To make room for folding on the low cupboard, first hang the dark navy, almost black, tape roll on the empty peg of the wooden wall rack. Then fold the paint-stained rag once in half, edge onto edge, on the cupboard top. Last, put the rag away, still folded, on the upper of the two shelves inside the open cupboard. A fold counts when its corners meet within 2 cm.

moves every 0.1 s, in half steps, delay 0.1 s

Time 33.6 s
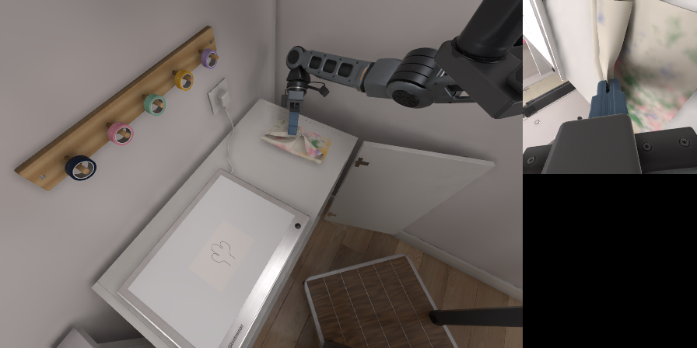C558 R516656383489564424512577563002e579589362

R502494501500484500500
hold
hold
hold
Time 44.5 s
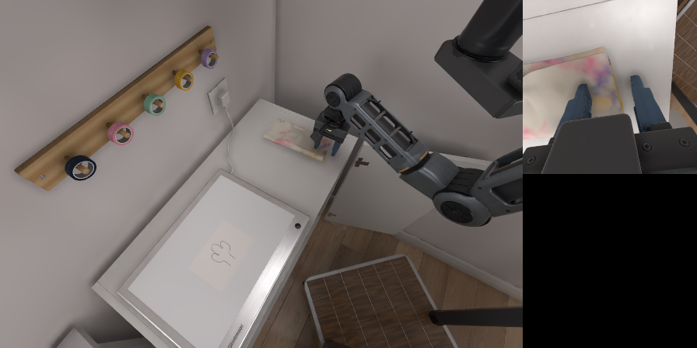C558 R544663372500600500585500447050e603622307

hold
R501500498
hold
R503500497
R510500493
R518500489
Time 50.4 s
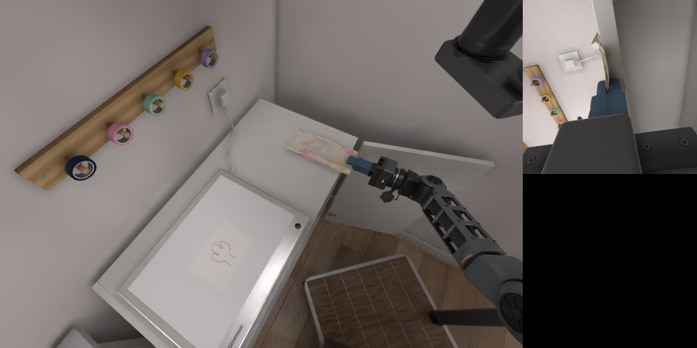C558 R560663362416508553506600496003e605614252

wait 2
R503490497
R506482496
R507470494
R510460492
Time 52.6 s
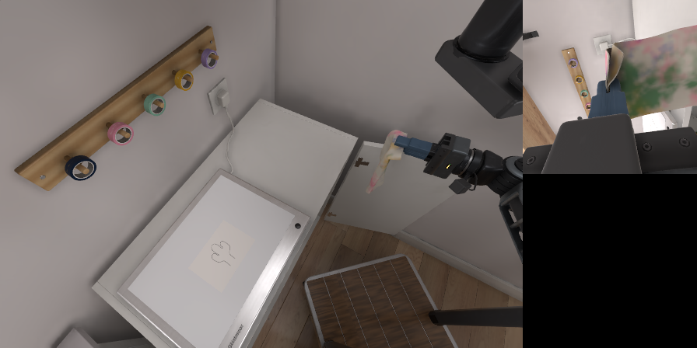C558 R576621346416510553509599495003e607599228

hold
hold
hold
hold
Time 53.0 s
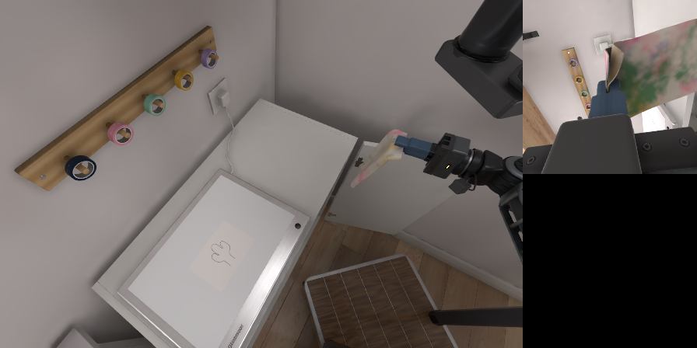C558 R576621346416510553509599495003e607599228

hold
hold
hold
hold
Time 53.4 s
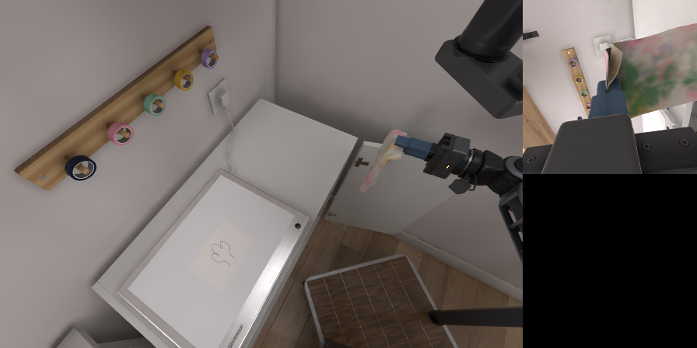C558 R576621346416510553509599495003e607599228

hold
R501498498e493502501
R501506498e493510501
R501516498e497520501
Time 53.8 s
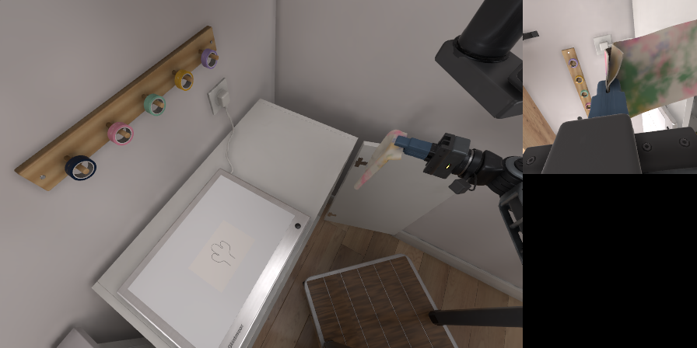C558 R576621346416510553509599495003e607599228

R501528498e500532500
R501538498e500540500
R501548498e500544500
R501550498e499544502
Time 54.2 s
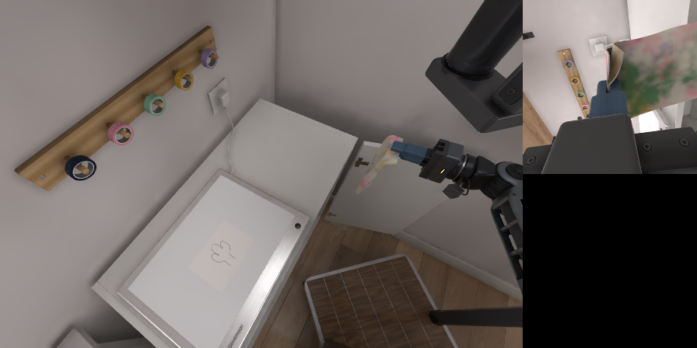C558 R576627346416510553509599495003e606606228

R501544498e500542500
R501538498e500542500
R501538498e500542500
R501540498e500542500
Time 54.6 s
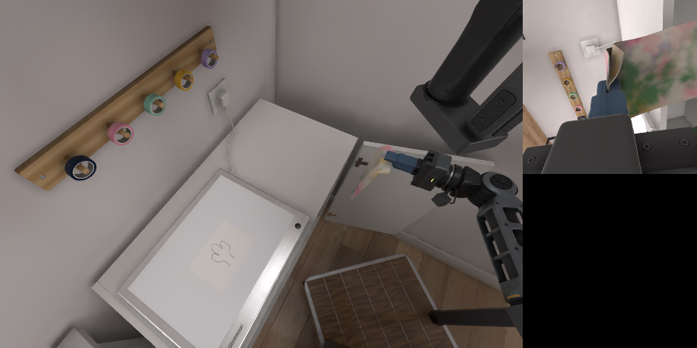C558 R576638346416510553509599495003e606615229

R501538498e500542500
R501538498e500542500
R501540498e500542500
R500540500e500542500
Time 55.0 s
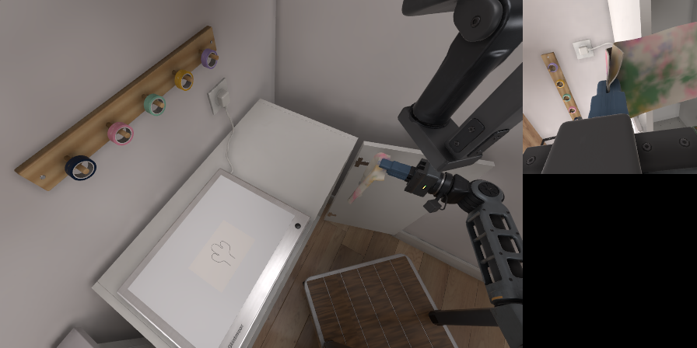C558 R576647346416510553509599495003e606624229

R500536500e500542500
R501538498e500542500
R501540498e500542500
R501540498e500542500
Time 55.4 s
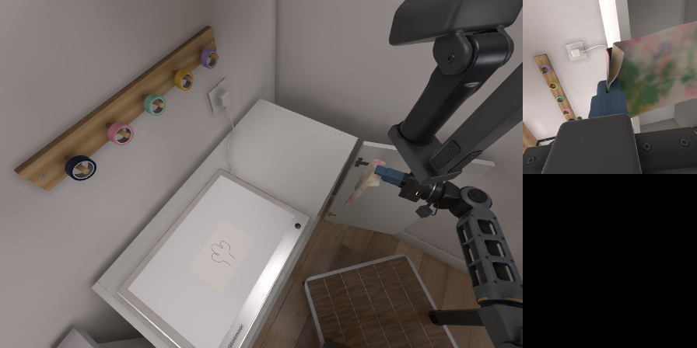C558 R576656346416510553509599495003e606633229

R501538498e500542500
R501538498e500542500
R503534499e501542498
R503524499e501538498
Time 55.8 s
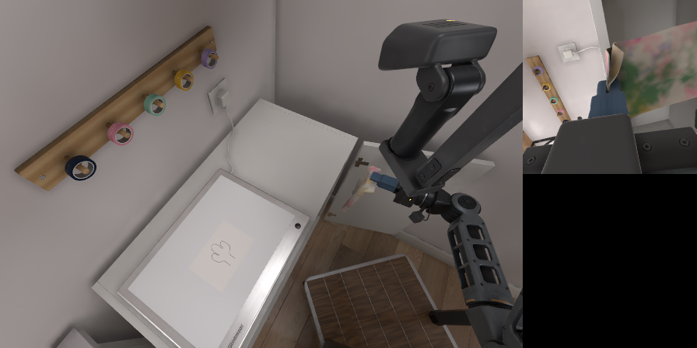C558 R576665346416510553509599495003e606642228

R500512500e501524498
hold
hold
R501500498
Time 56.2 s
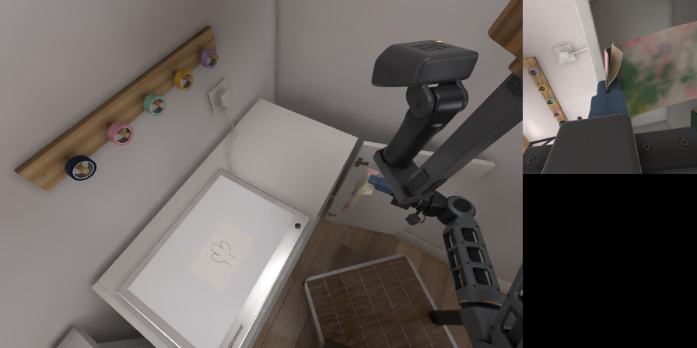C558 R576668346416510553509599495003e606647228

hold
hold
hold
R497508497
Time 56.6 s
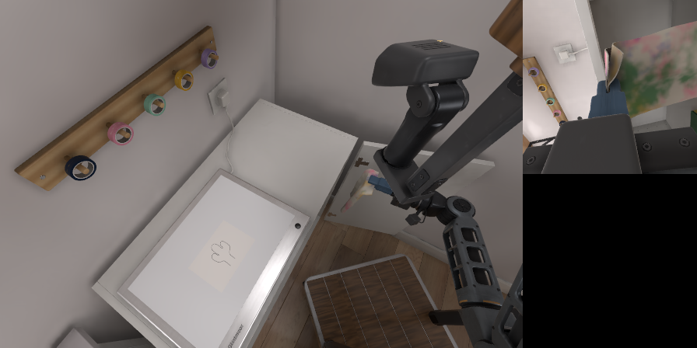C558 R576668346416510553509599495003e606647228

R493522497
R486542496
R478560499
R466570507499500497500
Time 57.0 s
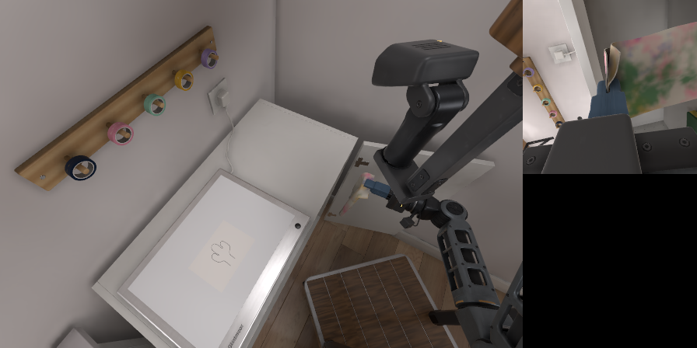C558 R573675346416510553508600495003e606647229

R454572514
R442564526
R433554536
R426540543
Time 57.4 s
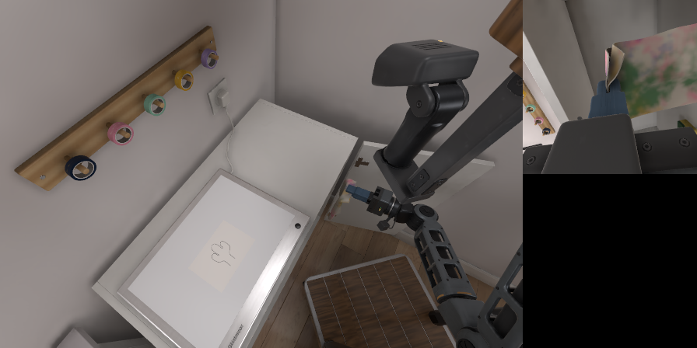C558 R563690351416511553509599495003e604651234

R422528546
R418516551
R414506553500500500500
R413500555
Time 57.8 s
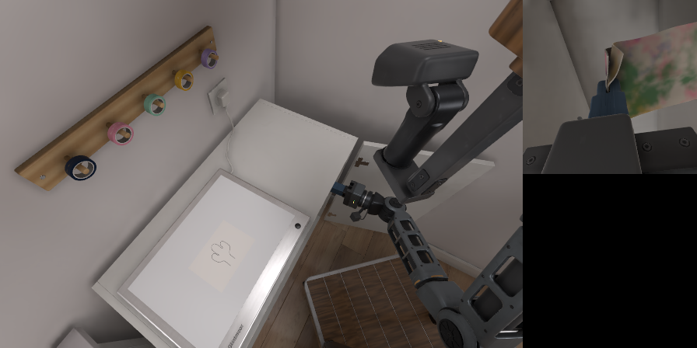C558 R545696361416511553509599494003e602658244

R412498554
R412498554
R412498554
R413496555
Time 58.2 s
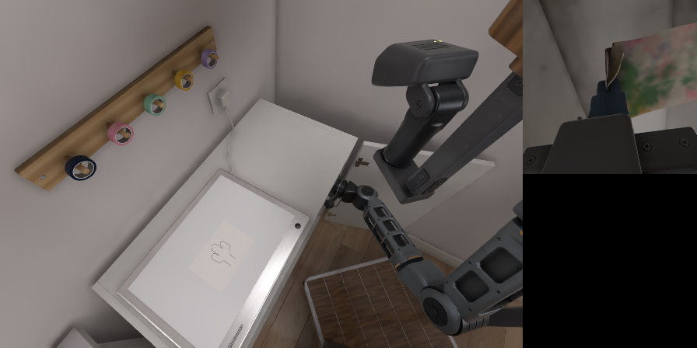C558 R526697373416511553509599494003e601663257

R413496557
R413496557
R414496553
R423496549
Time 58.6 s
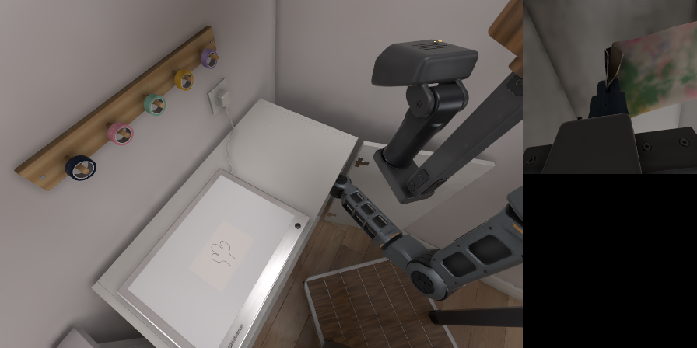C558 R507697385416511553509599494003e601669276

R435496541
R454496529
R469496519
R486496507500500500500
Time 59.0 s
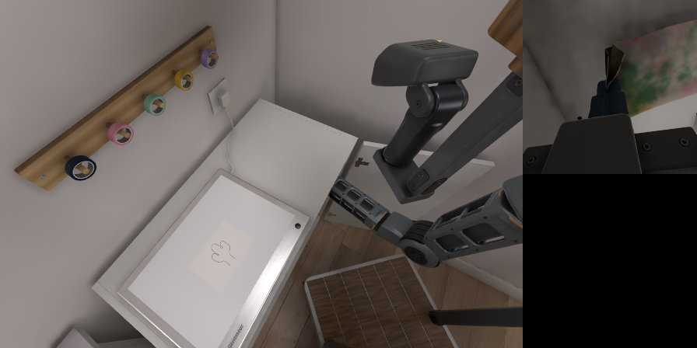C558 R495697393416511553509599494003e602670295

hold
R501494498
hold
R500496500
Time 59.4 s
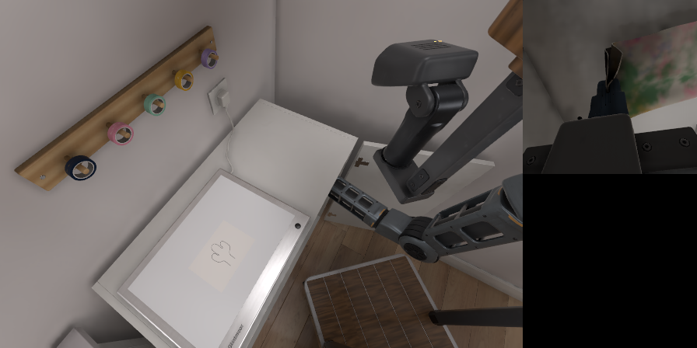C558 R494697394416511553509599494003e603670298

hold
hold
hold
hold
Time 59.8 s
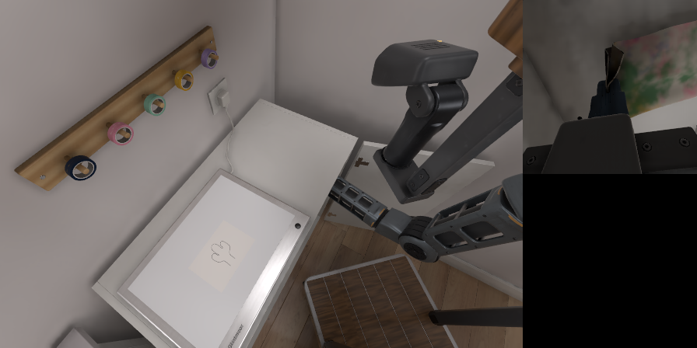C558 R494697394416511553509599494003e603670298

hold
hold
hold
hold
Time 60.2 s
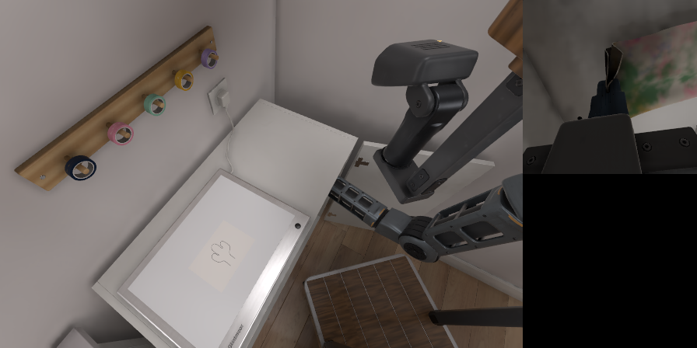C558 R494697394416511553509599494003e603670298

hold
hold
hold
hold
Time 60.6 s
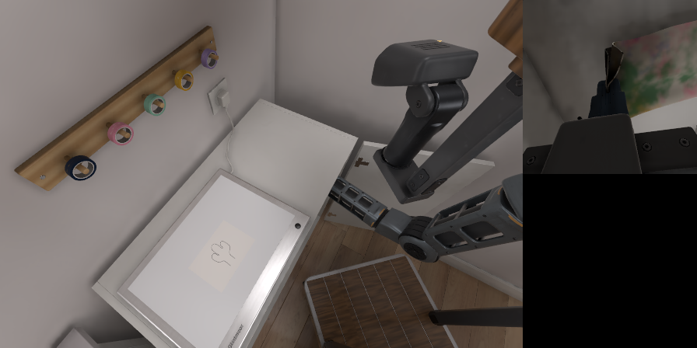C558 R494697394416511553509599494003e603670298

hold
hold
hold
hold
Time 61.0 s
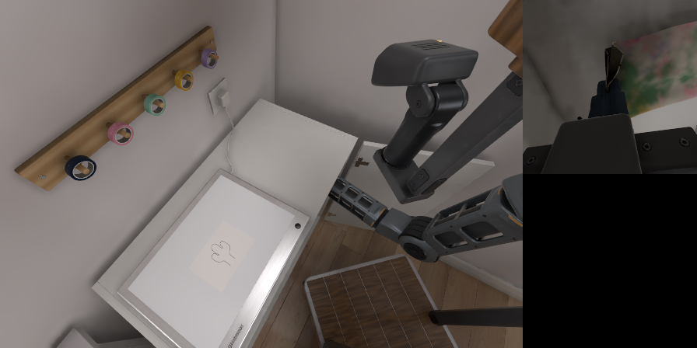C558 R494697394416511553509599494003e603670298

hold
hold
hold
hold
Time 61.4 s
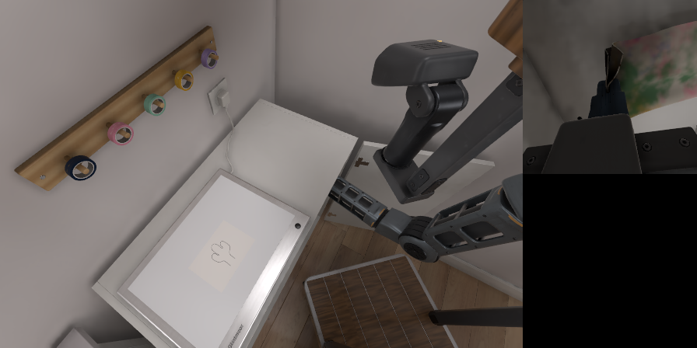C558 R494697394416511553509599494003e603670298

hold
hold
hold
hold
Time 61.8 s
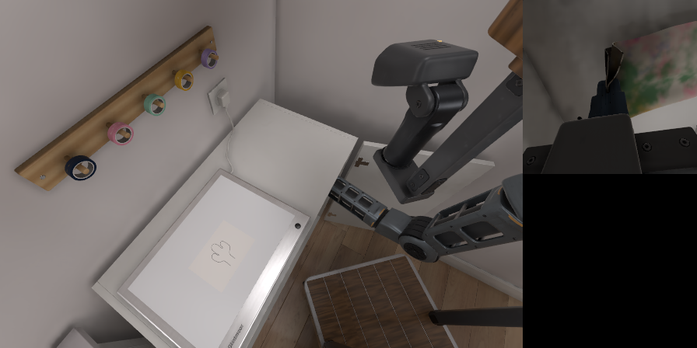C558 R494697394416511553509599494003e603670298

hold
hold
hold
hold
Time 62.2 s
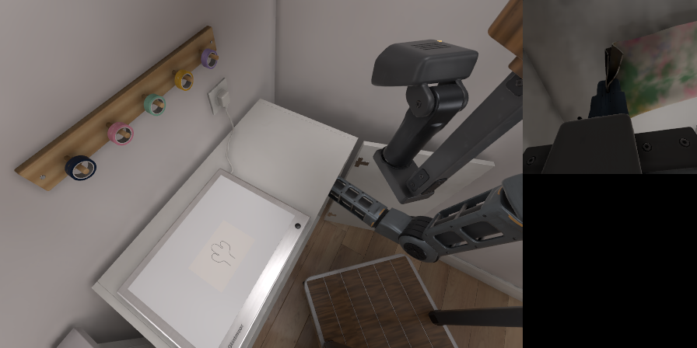C558 R494697394416511553509599494003e603670298

R506502496501500498500
R510510492499500497500
R519520487497500497500
R525532483496500494500
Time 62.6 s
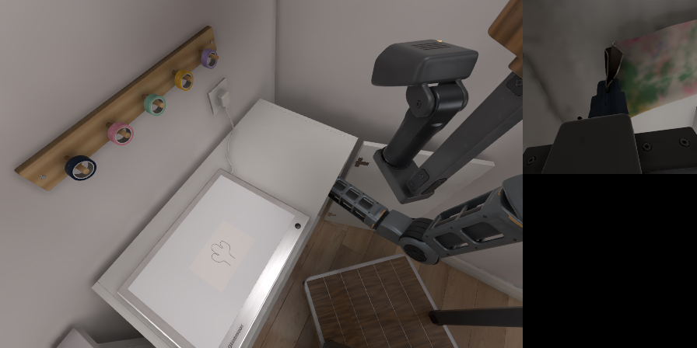C558 R495699393416513553511599493003e603670297

R533542480495500491500
R536548474494500489500
R540550474494500489500
R540552474492500490500
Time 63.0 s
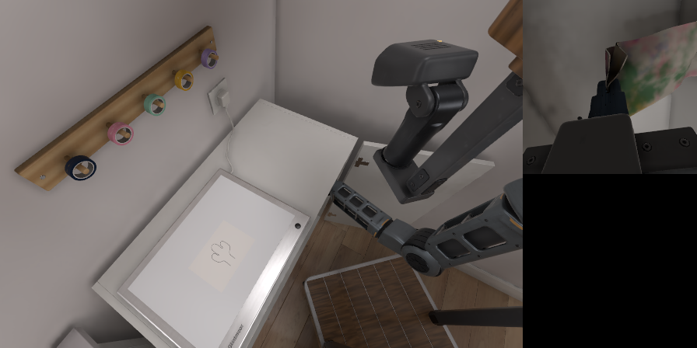C558 R502709389417520552517598490003e602670290

R539552476492500490500
R538550475494500489500
R538550474494500489500
R540550474492500488500
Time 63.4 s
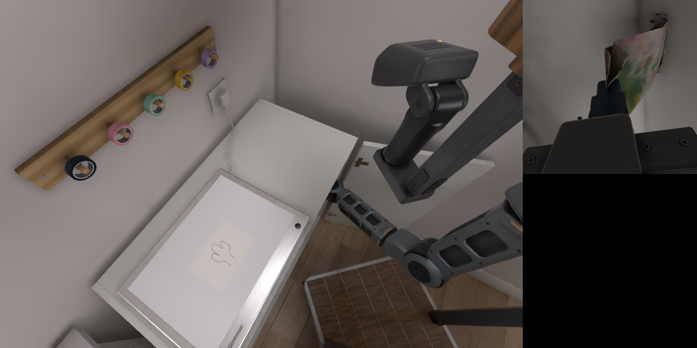C558 R510720384419529551525596485003e602670283

R541546473492500488500
R541544473492500488500e492496470
R542540471492500490500
R543538473492500488500
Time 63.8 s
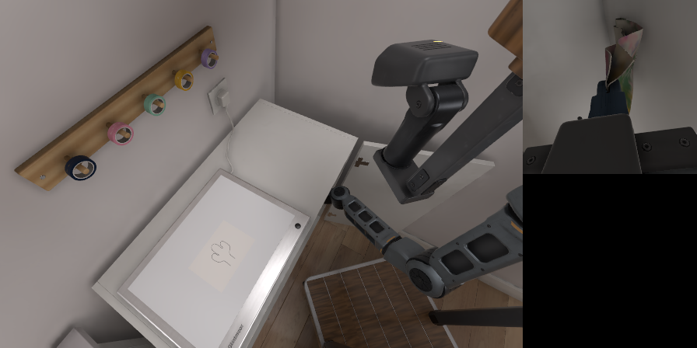C558 R519731378422538549533592480003e601669277

R543538473492500488500
R544538472492500488500
R543536473492500488500
R540532474492500488500
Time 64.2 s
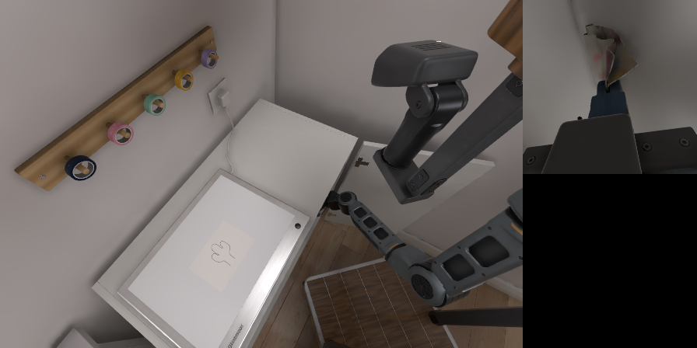C558 R528739372426548547540588475003e600668271

R537526477493500490500
R533520480496500494500
R525514483498500495500
R520508485497500497500
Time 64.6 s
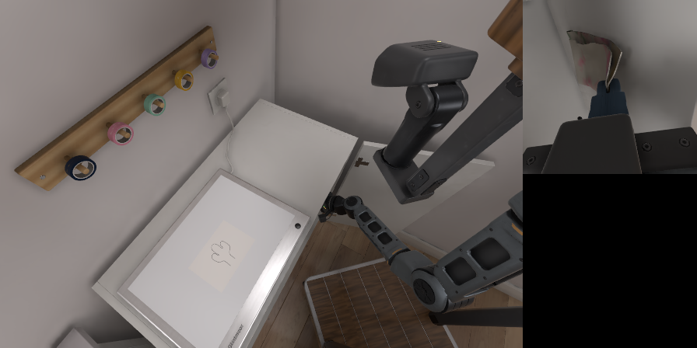C558 R535745368429554545546584471003e600667268

R515504491497500497500
R510502493
hold
hold
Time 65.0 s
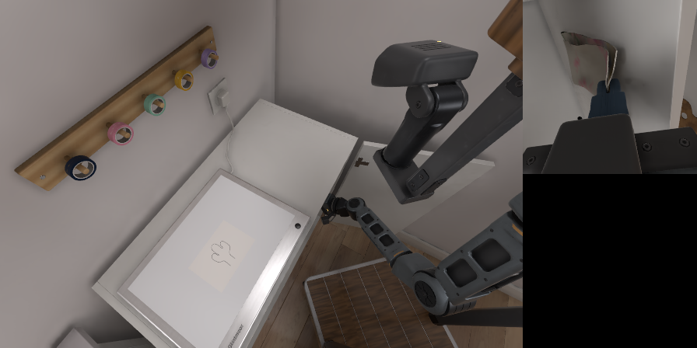C558 R538747366430556544547583470003e600667266

hold
R500496500500500500515
hold
hold
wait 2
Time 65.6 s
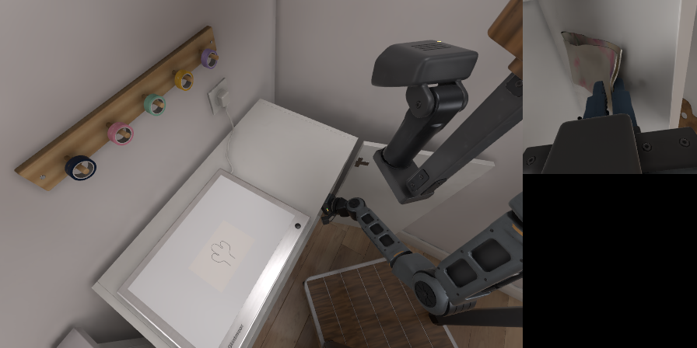C558 R538747366430556544547583470016e600667266

hold
R506494496
R513490491
R523482484
R531474481
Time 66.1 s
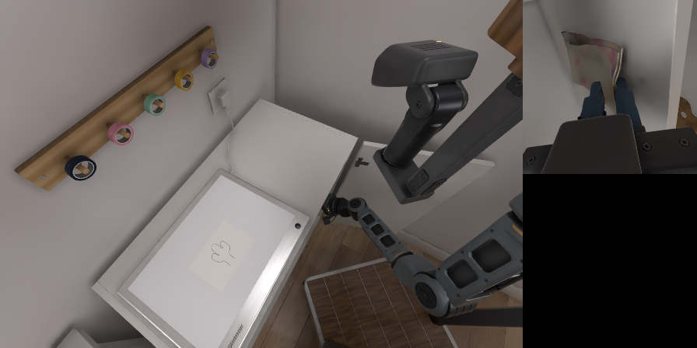C558 R539746365430556544547583470018e600666265

R537468477
R541462473500500500540
R544452472500500500540
R543442473500500500540
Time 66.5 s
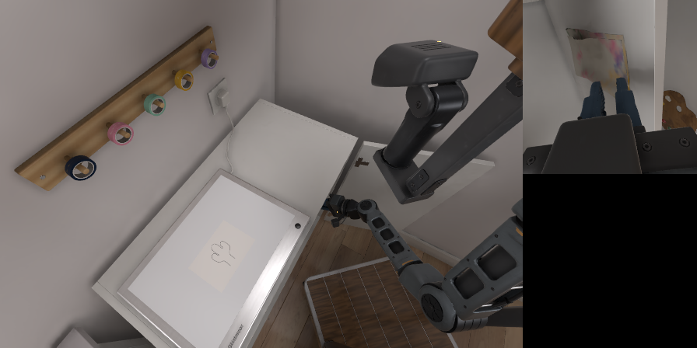C558 R547740360430556544547583470018e600663256

R543434473500500500540
R542432475500500500540e495474454
R539436476502500501540e495476458
R533442480502500501534
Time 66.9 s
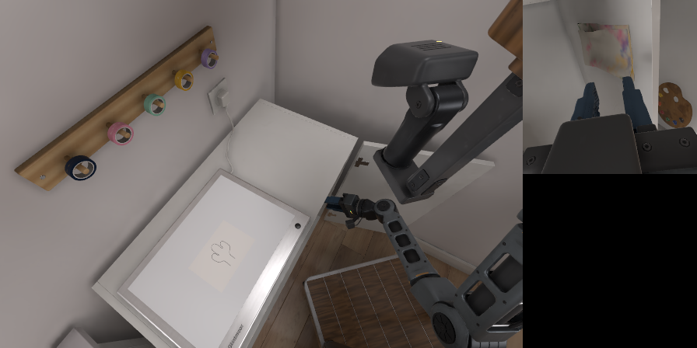C558 R556727355430556544548583470036e600658246

R523458484
R515472491
R506486496
hold
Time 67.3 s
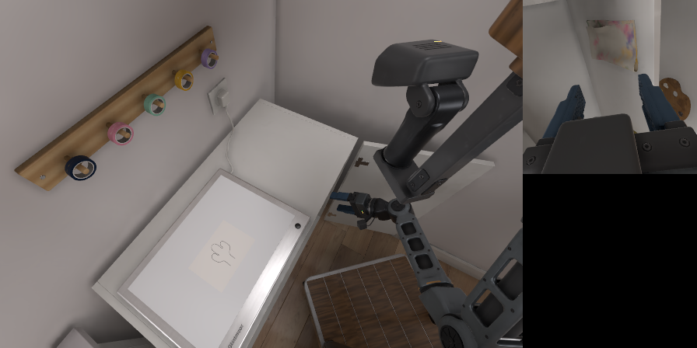C558 R561718351430556544548583471070e600655240

hold
hold
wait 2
R493498506
R483500512500500500460
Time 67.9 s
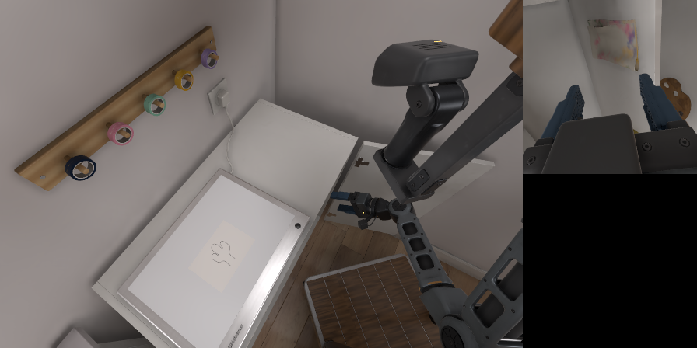C558 R561718351430556544547583471070e600655240

R468504523500500500460
R454506534500500500460
R441510543500500500460
R433510551500502500460
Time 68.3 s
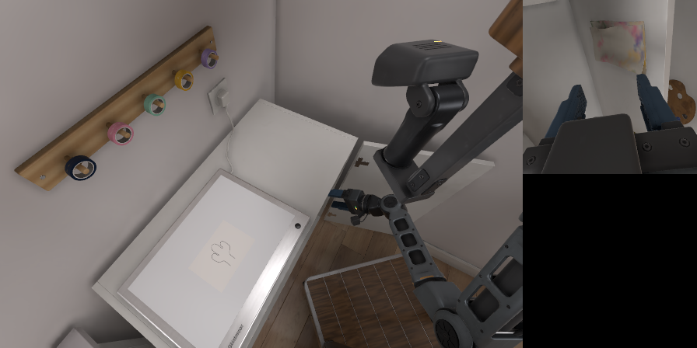C558 R555719356430556544548583471060e599658245

R428512553500502500460
R428512553500500500466
R430512552
R430510552
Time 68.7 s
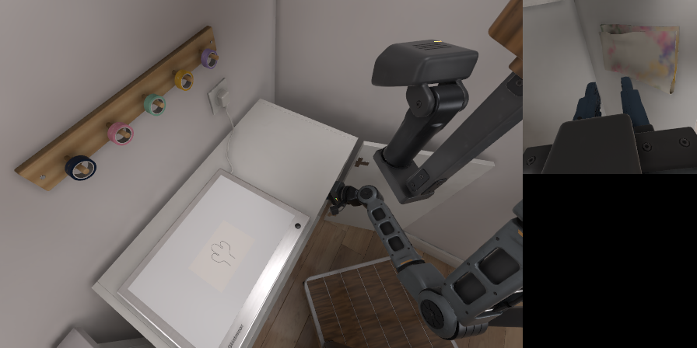C558 R540722367430556544547583470024e598663257

R429510551
R428510553
R430510554
R430510554
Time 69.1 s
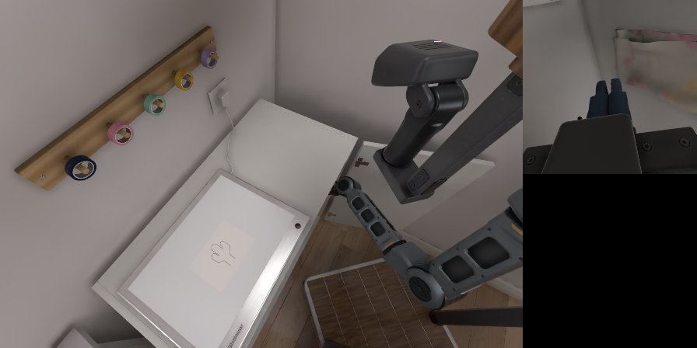C558 R524725379430556544547583470005e598668273

R430510554
R430510552
R437510546
R448508538500502500500
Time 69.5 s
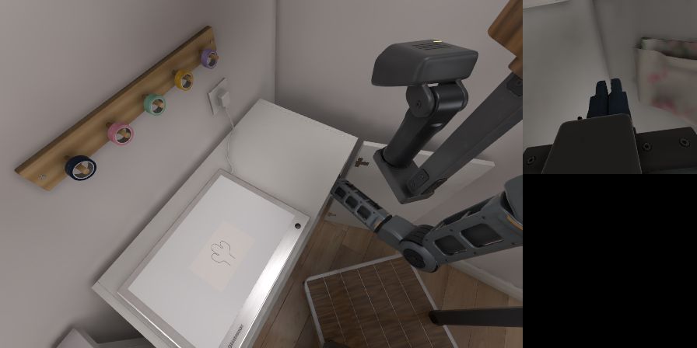C558 R509729391430556544547583470005e602670295

R463504527
R475500517
R488496508
hold
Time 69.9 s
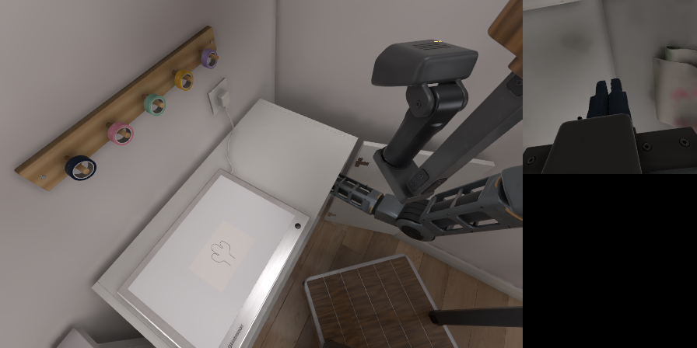C558 R500731397430556544547583469005e604668313

hold
hold
R511500490
R525506478499500497500
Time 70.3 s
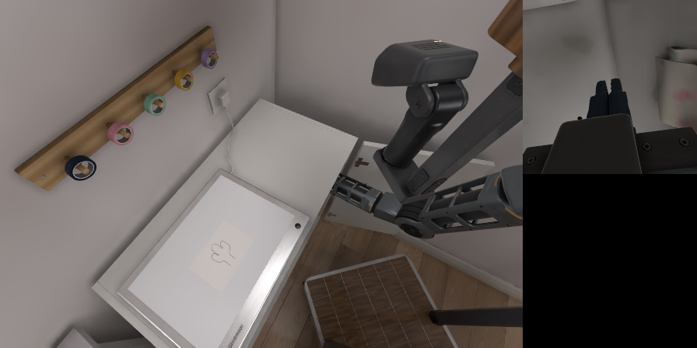C558 R500730397430556544547583469005e604668313

R545512459497498497500
R560514446497498497500
R568516437498500495500
R574518435496500494500
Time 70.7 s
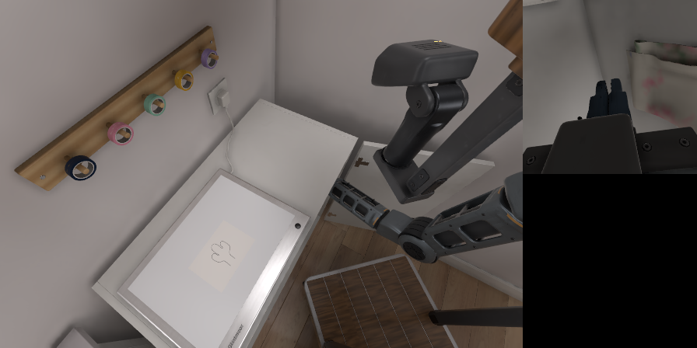C558 R510733388431559543549581468005e603670298

R575522435496498494500e468488396
R574522439496498494500e476486412
R564524446496500494500e488486435
R553526456
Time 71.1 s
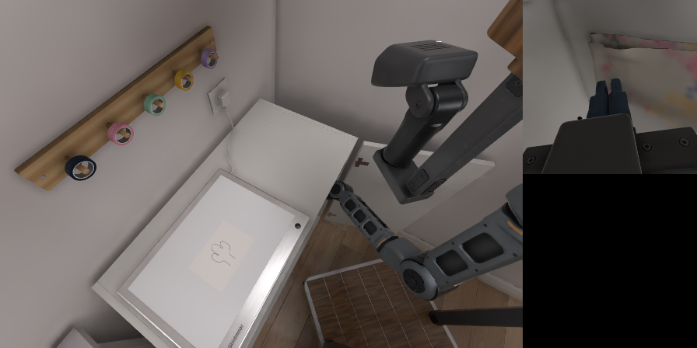C558 R526738375434563541553578467005e596668275

R538530469499500497500
R527530479
R517522486
R512512492
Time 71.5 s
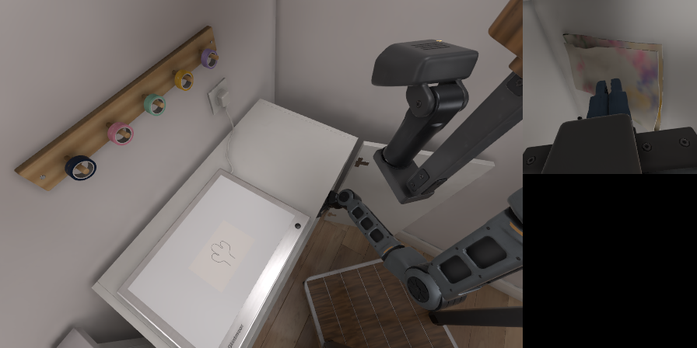C558 R533745370435564541554577466005e596667269

hold
hold
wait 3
R500498500
hold
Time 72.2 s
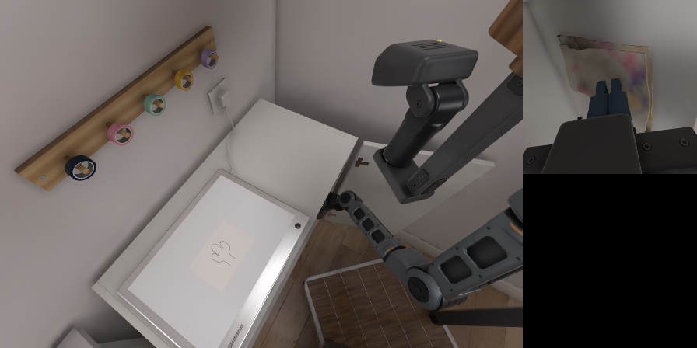C558 R534746369435564541554577466005e597667269

hold
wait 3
R500498500
R500500500
hold
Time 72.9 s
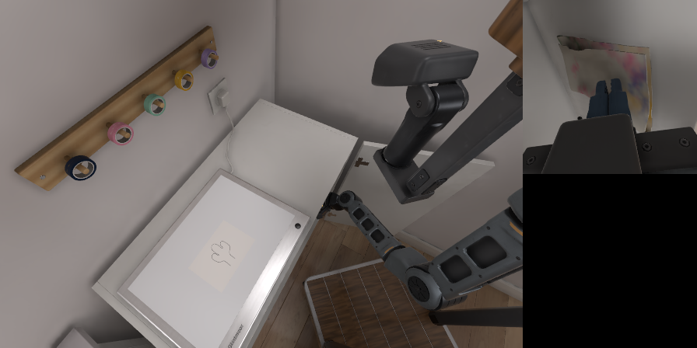C558 R534747369435564541554577466005e597667269

R501500498
R503500497
R509500495
R516498490
